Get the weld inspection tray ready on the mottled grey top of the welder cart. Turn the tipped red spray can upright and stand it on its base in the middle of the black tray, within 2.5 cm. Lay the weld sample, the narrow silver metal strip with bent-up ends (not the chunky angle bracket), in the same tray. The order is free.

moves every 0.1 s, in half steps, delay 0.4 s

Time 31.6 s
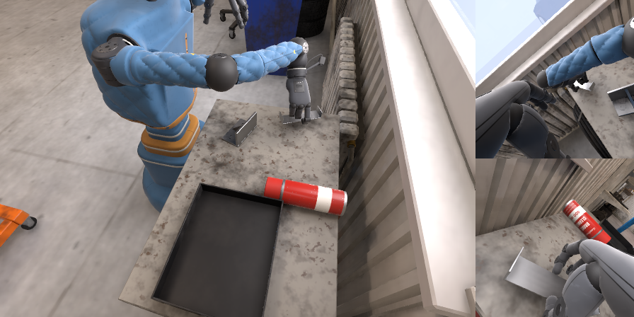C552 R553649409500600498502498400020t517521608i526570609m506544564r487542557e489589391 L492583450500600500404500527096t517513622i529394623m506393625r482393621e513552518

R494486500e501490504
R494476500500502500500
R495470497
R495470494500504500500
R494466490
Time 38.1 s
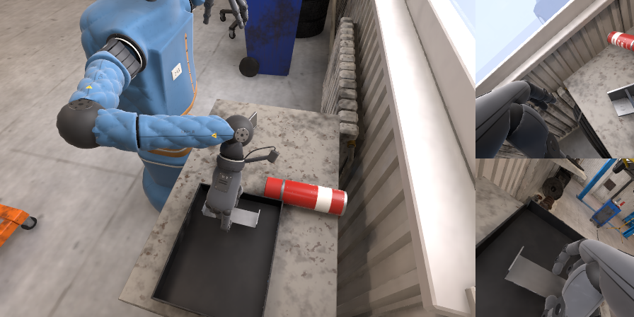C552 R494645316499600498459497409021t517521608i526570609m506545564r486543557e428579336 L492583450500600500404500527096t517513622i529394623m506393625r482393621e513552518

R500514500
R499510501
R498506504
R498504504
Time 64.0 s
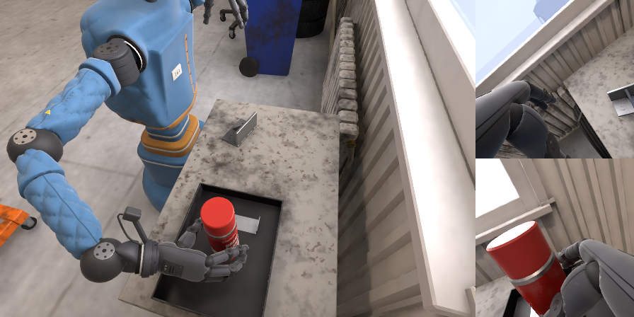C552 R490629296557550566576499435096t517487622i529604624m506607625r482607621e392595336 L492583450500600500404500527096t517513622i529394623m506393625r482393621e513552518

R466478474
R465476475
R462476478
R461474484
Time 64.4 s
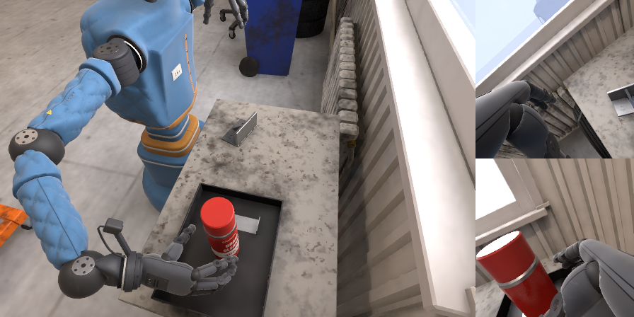C552 R484626290557550566576499435096t517487622i529604624m506607625r482607621e393595335 L492583450500600500404500527096t517513622i529394623m506393625r482393621e513552518

R461472486
R461470492
R462470496
R466472501
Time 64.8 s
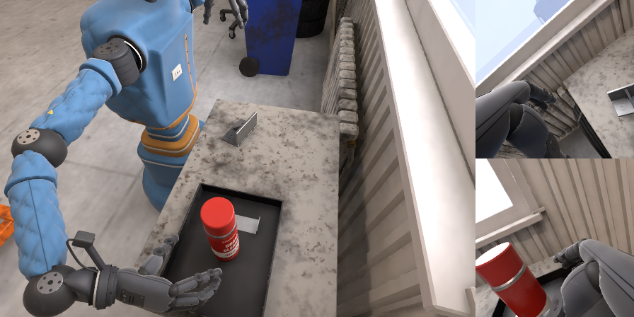C552 R476622283557550566576499435096t517487622i529604624m506607625r482607621e395595335 L492583450500600500404500527096t517513622i529394623m506393625r482393621e513552518

R473474506
R477478507
R480484507
R488490505
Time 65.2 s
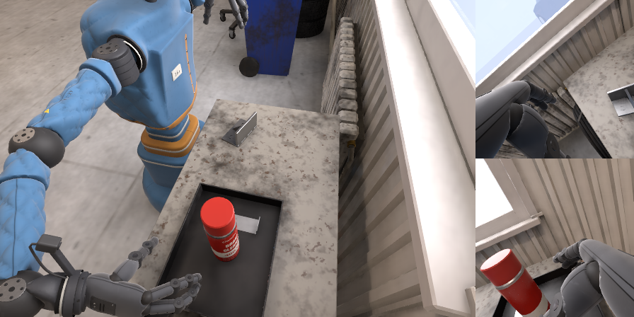C552 R468617281557550565576499435096t517487622i529604624m506607625r482607621e393594335 L492583450500600500404500527096t517513622i529394623m506393625r482393621e513552518

hold
hold
R498496504
hold
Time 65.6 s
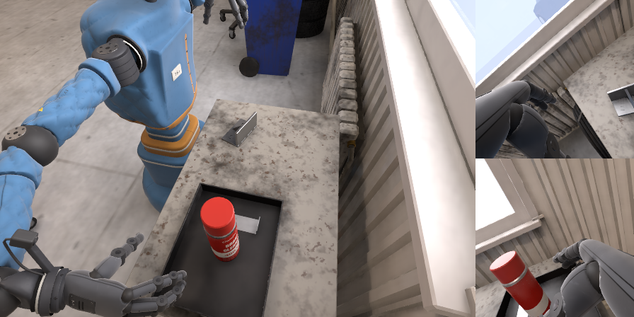C552 R463613281557550566576499435096t517487622i529604624m506607625r482607621e389594336 L492583450500600500404500527096t517513622i529394623m506393625r482393621e513552518

hold
hold
hold
hold
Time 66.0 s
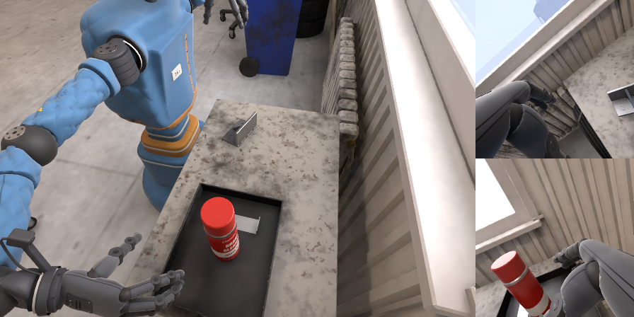C552 R463613281557550566576499435096t517487622i529604624m506607625r482607621e389594336 L492583450500600500404500527096t517513622i529394623m506393625r482393621e513552518

hold
hold
hold
hold
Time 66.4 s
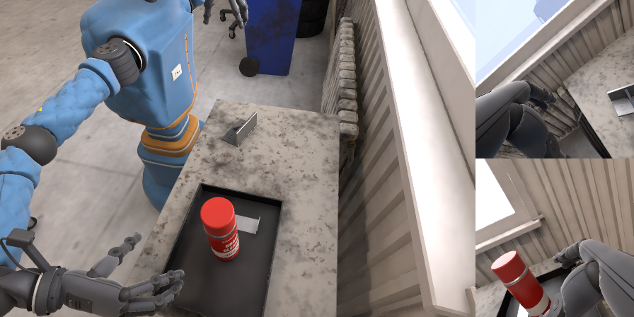C552 R462613281557550566576499435096t517487622i529604624m506607625r482607621e389594336 L492583450500600500404500527096t517513622i529394623m506393625r482393621e513552518

hold
hold
hold
hold
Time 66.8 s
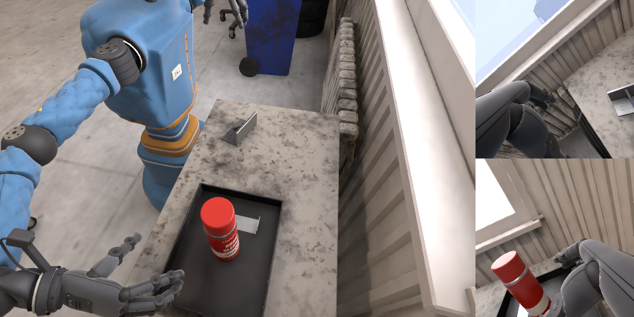C552 R462613281557550566576499435096t517487622i529604624m506607625r482607621e389594336 L492583450500600500404500527096t517513622i529394623m506393625r482393621e513552518

done
